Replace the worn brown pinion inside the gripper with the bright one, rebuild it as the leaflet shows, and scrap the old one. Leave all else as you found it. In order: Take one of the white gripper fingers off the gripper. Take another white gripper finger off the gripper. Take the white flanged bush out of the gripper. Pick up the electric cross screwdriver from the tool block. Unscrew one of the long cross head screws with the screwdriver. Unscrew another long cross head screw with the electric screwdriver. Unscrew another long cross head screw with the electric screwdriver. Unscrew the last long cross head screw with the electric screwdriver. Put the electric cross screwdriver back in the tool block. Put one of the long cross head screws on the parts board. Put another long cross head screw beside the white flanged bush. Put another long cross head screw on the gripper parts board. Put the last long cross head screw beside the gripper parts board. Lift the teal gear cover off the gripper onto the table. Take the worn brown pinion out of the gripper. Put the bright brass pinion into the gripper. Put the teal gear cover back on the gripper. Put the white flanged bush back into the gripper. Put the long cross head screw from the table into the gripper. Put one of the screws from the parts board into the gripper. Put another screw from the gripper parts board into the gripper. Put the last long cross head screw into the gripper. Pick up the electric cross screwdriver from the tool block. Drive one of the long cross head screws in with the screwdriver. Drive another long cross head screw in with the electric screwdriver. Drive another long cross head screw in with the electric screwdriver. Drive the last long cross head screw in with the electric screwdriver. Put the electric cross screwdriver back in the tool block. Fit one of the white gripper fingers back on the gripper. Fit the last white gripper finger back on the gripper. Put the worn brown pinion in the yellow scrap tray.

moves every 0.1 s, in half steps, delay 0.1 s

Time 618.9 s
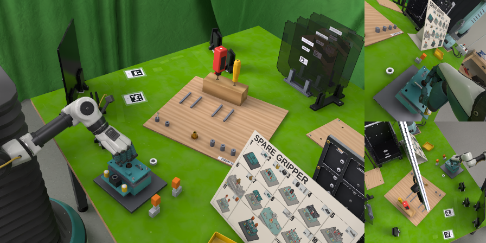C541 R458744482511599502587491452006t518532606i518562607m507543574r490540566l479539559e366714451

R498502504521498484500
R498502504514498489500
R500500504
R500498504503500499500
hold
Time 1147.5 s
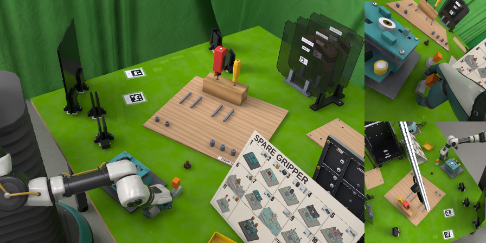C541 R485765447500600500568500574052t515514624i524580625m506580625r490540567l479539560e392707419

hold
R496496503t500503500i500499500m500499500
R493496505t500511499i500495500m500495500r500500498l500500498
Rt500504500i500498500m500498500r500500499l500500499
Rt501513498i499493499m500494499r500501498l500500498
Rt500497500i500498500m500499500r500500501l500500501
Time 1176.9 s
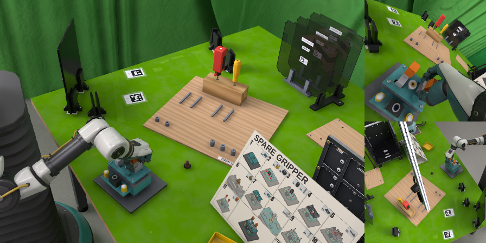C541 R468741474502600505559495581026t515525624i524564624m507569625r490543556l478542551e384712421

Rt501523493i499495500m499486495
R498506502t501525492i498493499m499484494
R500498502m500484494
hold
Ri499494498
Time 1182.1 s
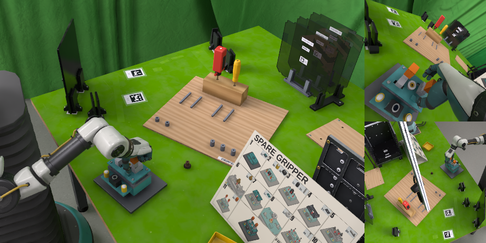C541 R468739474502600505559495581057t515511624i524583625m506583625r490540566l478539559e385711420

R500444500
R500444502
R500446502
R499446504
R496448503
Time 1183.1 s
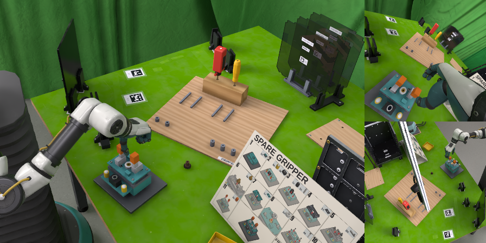C541 R468719474502600505559495581057t515511624i524583625m506583625r490540566l478539560e392702412

hold
B500497501
B500491504
B501484507
B501478510
B501473512
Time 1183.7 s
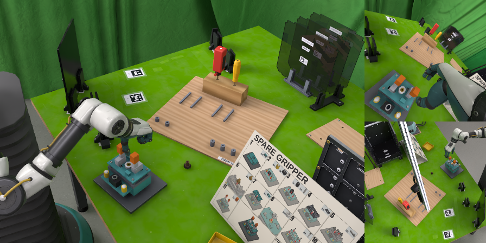C541 R469719473502600505558495582057t515511624i524583625m506583625r490540566l478539560e395701408

B501467515
B502462517
B502458519
B502455521
B502452522
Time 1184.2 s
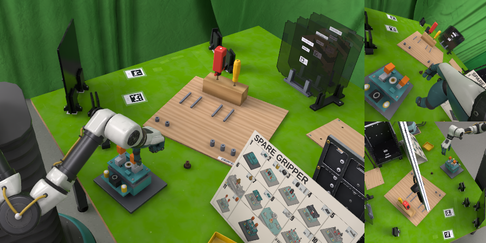C541 R479719463501600505553495585057t515511624i524583625m506583625r490540566l478539560e408701395

B502449522
B502448523
B502449523
B503449523
B503450523
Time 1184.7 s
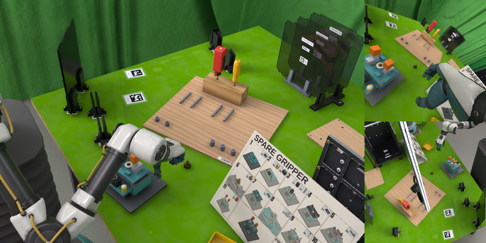C541 R494719451501600505545495589057t515511624i524583625m506583625r490540566l478539560e429702377

B502452522
B502456520
B502459519
B501464516
B501468514
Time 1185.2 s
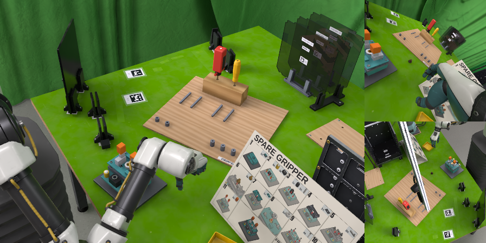C541 R509719441500600505538495592057t515511624i524583625m506583625r490540566l478539560e450702363

B501474512
B501480509
B501487506
B500493503
hold
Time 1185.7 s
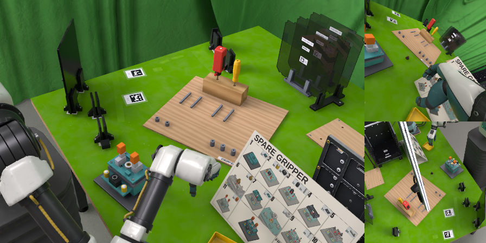C541 R517719436500600505534495594057t515511624i524583625m506583625r490540566l478539560e461702356

hold
hold
hold
hold
R496500518498494500500t500512500i500488500m500488500
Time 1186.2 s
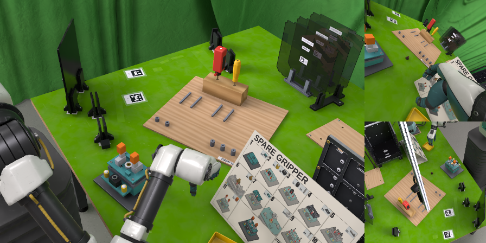C541 R517719437500600505534495594057t515511624i524583625m506583625r490540566l478539560e462702356

R489502539498488500500
R486508565496480500500t500511500i500489500m501489500
R484512581494474499500t500504499i499498499m500498499r500500499
R481514588494472499500t500502500i500498500m500498500r500499500
R481514584494472499500t500502500i499498500m500497500r500500499
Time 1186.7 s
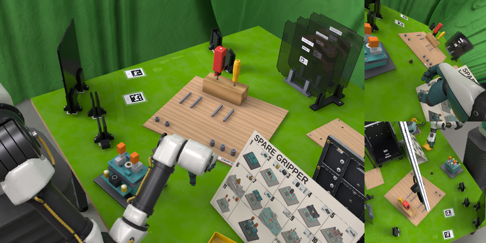C541 R515721447500600503522497598032t515523624i524570625m506570625r490540566l478539560e459712378

R488522581496476500500t501509499i499494500m500494499r500500498l501500498
R494530578498480500500t500502500i500499500m500499500r500501500l501500500
R497534576500484500500t500498500i501501500m500502500r500500501
R498534578500484498500l500500501
R500534579500484498500
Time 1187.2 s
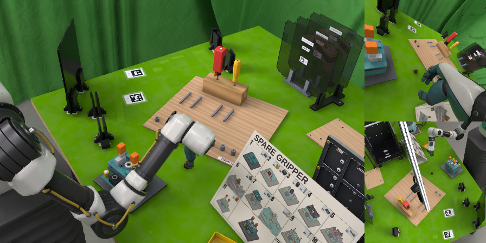C541 R513728468499600500502500600026t516527624i524568625m506568625r490540565l479539559e454714408

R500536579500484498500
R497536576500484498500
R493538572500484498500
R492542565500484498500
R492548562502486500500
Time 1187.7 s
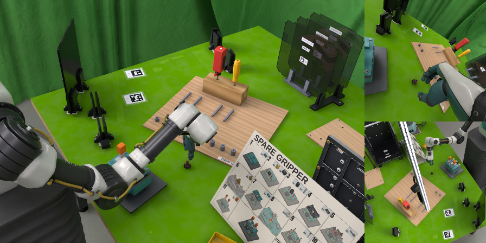C541 R513738488500600500487500599030t515524624i524569625m506569625r490540566l479539560e453709425

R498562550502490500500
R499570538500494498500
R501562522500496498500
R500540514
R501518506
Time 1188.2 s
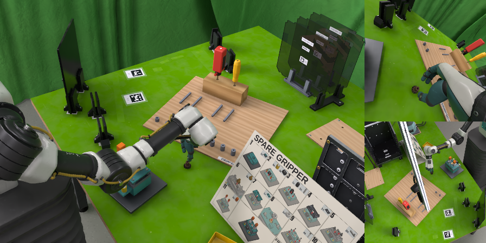C541 R512754499499600499478500598030t515524624i524569625m506569625r490540566l479539560e455703433

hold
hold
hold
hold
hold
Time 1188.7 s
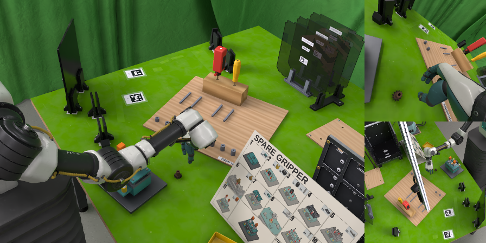C541 R513757500500600500478500598030t515524624i524569625m506569625r490540566l479539560e456702434

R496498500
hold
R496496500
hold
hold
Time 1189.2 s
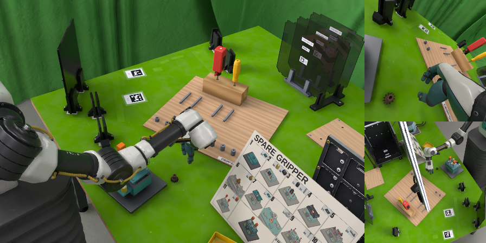C541 R513757500500600500478500598030t515524624i524569625m506569625r490540566l479539560e456702433

hold
R493498493500498500500
R488500484
R481500473500498500500
R476498469500496500500
R474500465500496500500
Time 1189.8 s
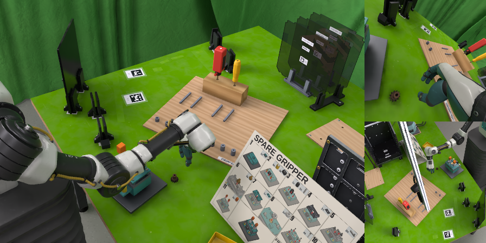C541 R510758496500600500477500597030t515524624i524569625m506569625r490540566l479539560e453705431

R474502465500496500500
R476502467500496500500
R476500469500496500500
R476502469498496500500
R476502469498496500500
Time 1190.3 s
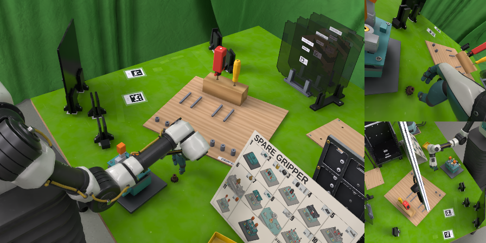C541 R505758488500600501474499596030t515524624i524569625m506569625r490540566l479539560e447712424

R479500473500496500500
R484498482
R491498491
hold
hold
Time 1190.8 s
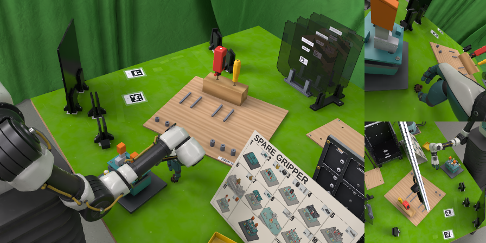C541 R501759483500600500472500596030t515524624i524569625m506569625r490540566l479539560e444716419

hold
R498500500
R498504502
R498508502
R498510502
R498512500
R498512500
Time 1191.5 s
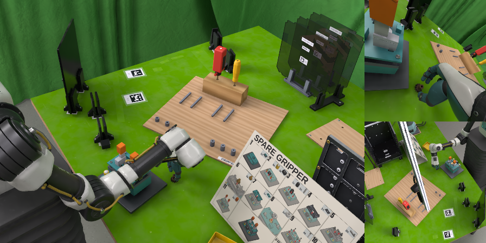C541 R501761483500600500471500596030t515524624i524569625m506569625r490540566l479539560e444716420

R498510500
R498506502
R498502502
hold
hold
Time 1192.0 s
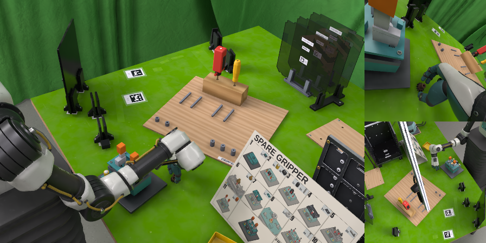C541 R501764483500600500472500596030t515524624i524569625m506569625r490540566l479539560e444716419

Rt500505500i500496500m500496500
hold
Ri500496500m500496500
Rt500504500i500496500m500495500
Ri500496500
Rt499503500i500496500m500495500
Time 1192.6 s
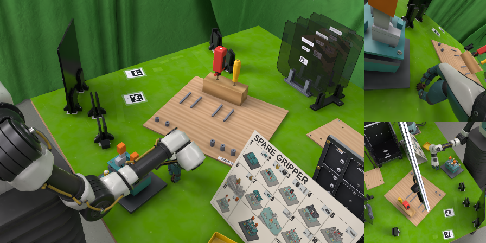C541 R501764483500600500472500596018t516530624i524563625m506563625r490540566l479539560e444716419

Rt499503500i500496500m500495500
Rt500503500i500496500m500495500
Rt500504500i500495500m500495500
Rt500504500i499495500m500495500
Rt500499500i499499500m500499500
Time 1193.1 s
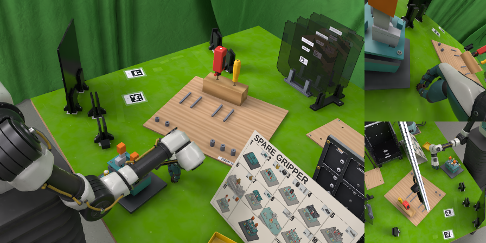C541 R501764483500600500472500596008t515534624i524558626m506556626r490540566l479539560e444716419

Rt501506498i499498499m500498498r500500499l500500499
Rt502513496i499495498m500496497r500500497l500500497
Rt502518494i499492497m499493497
Ri498492497r500500497l501500497
Ri498490497m500493497r500500497l501501498
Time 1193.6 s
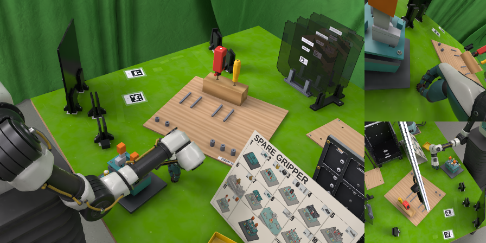C541 R501764483500600500472500596004t515537624i524557626m506554624r490540563l479539557e444716420

Ri497489496l501501498
Rt501514495r500500497l500500498
Rl500500498
Rm499496498r500501497l500500498
hold
Rr500501498l500501498
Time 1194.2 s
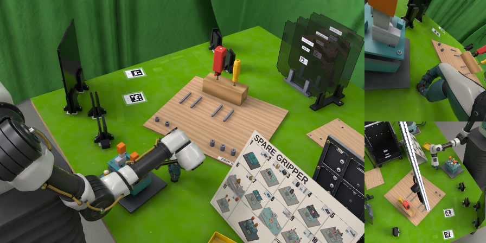C541 R501764483500600500472500596003t516537624i524558626m506553624r490540559l479540553e444716420

R498488500
R498474500
R501460490500502500500r500501499l500501499
R509454475500506500500
R515452462500508500500
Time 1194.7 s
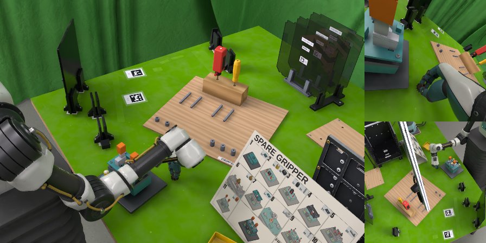C541 R501760482500600500472500596003t515537624i524557626m505553624r490541557l479541551e444716419

R516452456500510500500t500514495r499501499
R520460452500512500500
R525476447500514500500
R529490441498514502500m501497499
R529496441498514502500
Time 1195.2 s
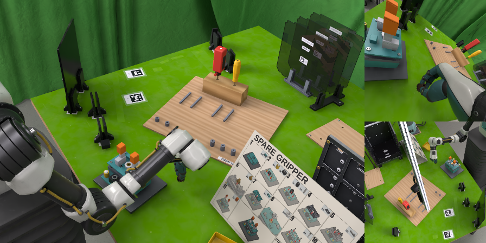C541 R507751471500600501481500598003t515538624i524557626m505553624r490543556l478542551e447717409

R529496441500516500500
R527494443500516500500
R527490441500516500500
R526492439500514500500
R528492439500514498500
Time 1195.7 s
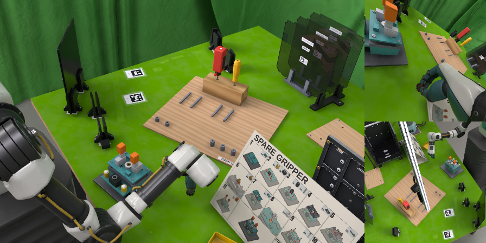C541 R515750456500600500495500600003t515537624i524558626m506553624r490543556l478542551e452717393

R530492439500516500500
R531492441500516500500
R531494441500516500500
R532498439500514498500i498488495
R532504437500514500500
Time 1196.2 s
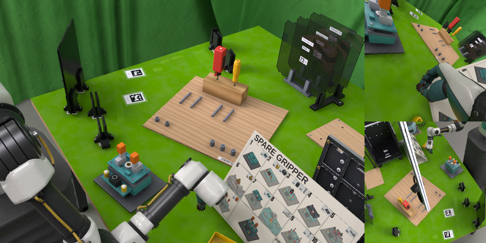C541 R523749440500600500508500600003t515537624i524558626m506553624r490543556l478542551e457713375

R532506437500514500500
R530504439500514500500
R527504441500512498500
R528504439500512498500
R530506439500514500500
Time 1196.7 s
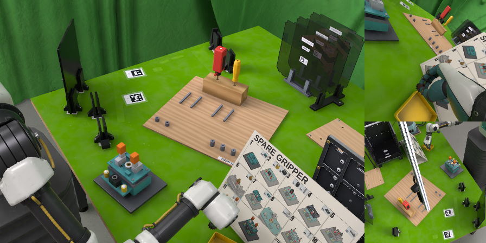C541 R531751424500600500520500598003t515538624i525556625m506553625r490543556l478542551e460705360

R531506441500514500500
R526504449498512500500
R517502462498508500500
R509500479500506500500
R503498490
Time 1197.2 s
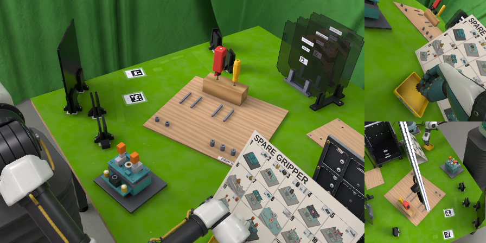C541 R539753411500600500530500595003t515538624i525556625m506553625r490543556l478542551e462699352

hold
hold
hold
R498500502
R498504502
R496508501
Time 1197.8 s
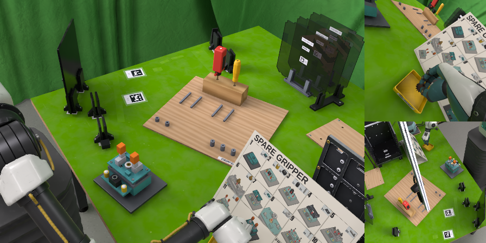C541 R539753409500600500532500595003t515538624i525556625m506553625r490543556l478542551e462698351

R496508503
R496510501t502514495
R498508502
R498508502
R498508502
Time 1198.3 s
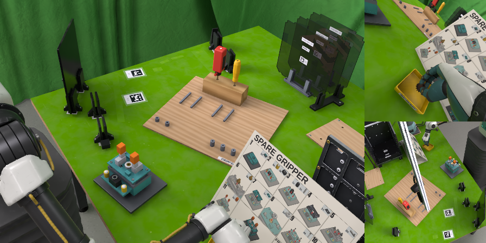C541 R539756409500600500531500595003t515537624i525557625m506553625r490543556l478542551e462700352

R498508502
R498508502
R498508502
R498508502
R498506502
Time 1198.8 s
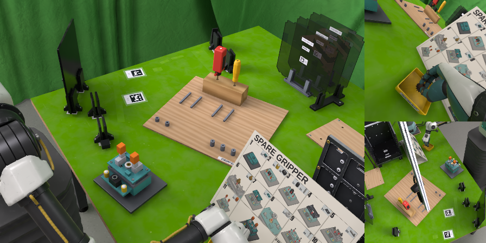C541 R539759410500600500531500595003t515537624i525557625m506553625r490543556l478542551e461701354

R500504500t502514495i496488495
R500502500
R498504502
R498504502
R498504500i497488495m500498499
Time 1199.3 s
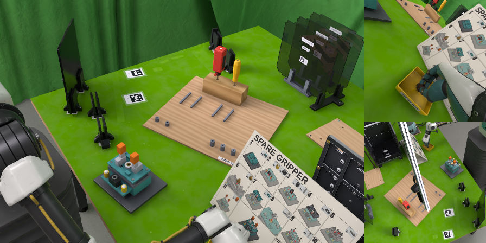C541 R539761410500600500531500595003t515537624i524557625m506553624r490543556l478542551e461702355

R496504500
R496504501
R496504501
R498504502
R500506500
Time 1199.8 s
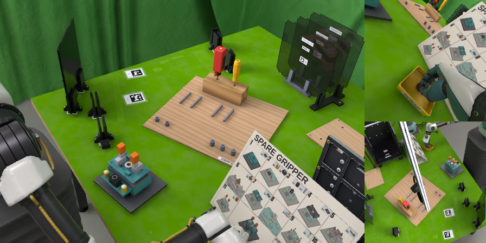C541 R539763410500600500532500595003t515537624i524557625m506552624r490543556l478542551e461703356

R498494502
R498494500
hold
hold
hold
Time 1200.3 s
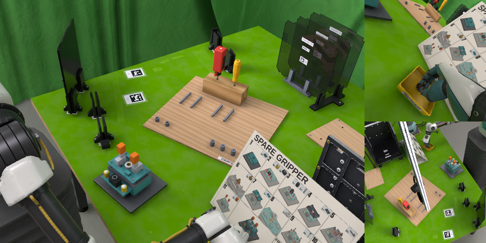C541 R539763410500600500532500595003t516537624i524557625m506552624r490543556l478542551e461703356

hold
Rt500509497i498492497m500499500
Rt500502499i500498499m500499500
Rt500498500i500501500m500502500
Rt500497500i500503500m500504500
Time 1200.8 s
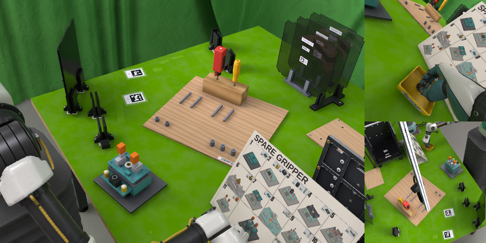C541 R539763410500600500532500595004t516537624i524558625m506552625r490543556l478542551e461703356

Rt500494500i500506500m500510500r500500501l500500501
Rt500488500i500511499m500516500r500500503l500499504
Rt500492501i500508500m500512501r501497505l501497504
Ri499504500r500498506l500499504
Rr500499503
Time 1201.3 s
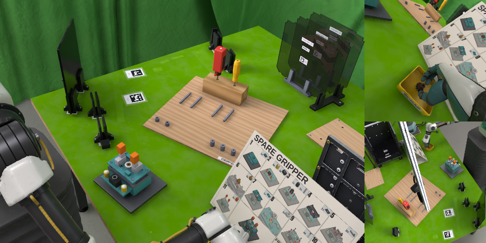C541 R539763410500600500532500595027t515526624i524568625m506567624r490542559l478540554e461703356

Ri500499500r500500502l500500502
Rr500500502
Rl500500502
Rr500500502l500500502
Rr500500502
Rr500500502l501499502
R498494502
R498488502
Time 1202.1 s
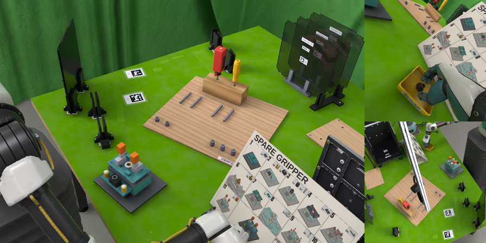C541 R539763410500600500532500595028t515525625i524568625m506568625r490540565l478539559e461703356

R498480502
R498472502
R498464500
R498454500
R498444500
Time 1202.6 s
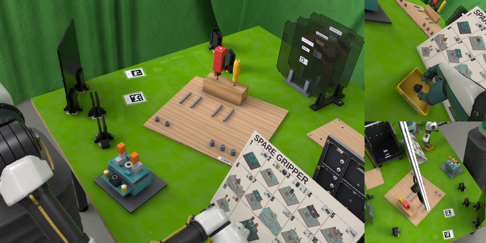C541 R539758410500600500532500595028t515525625i524568625m506569625r490540566l479539560e461701353

R496446500
R496466501
hold
hold
hold
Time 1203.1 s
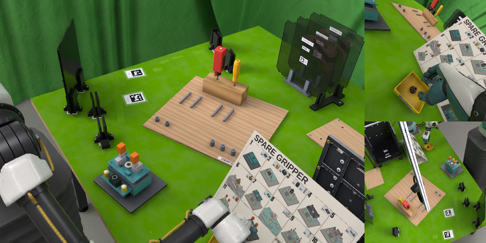C541 R538749409500600500532500595028t515525625i524568625m506569625r490540566l479539560e463696348

R490488499t500498500i500502500m500502500
R482480496t500486500i500514500m500514500
R471470492t500479500i500521500m500520500
R463462489m500517500
R457456489
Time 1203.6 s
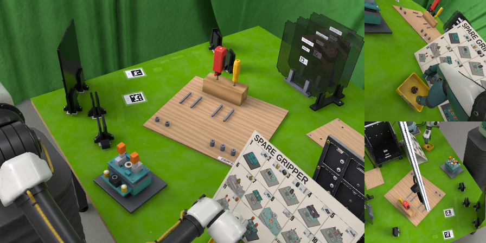C541 R535745408500600500532500595060t515510625i524585626m506584626r490540566l479539560e462692343

R459454491500500500500
R463458493
R470466494
R480480502
R489490505e529420510
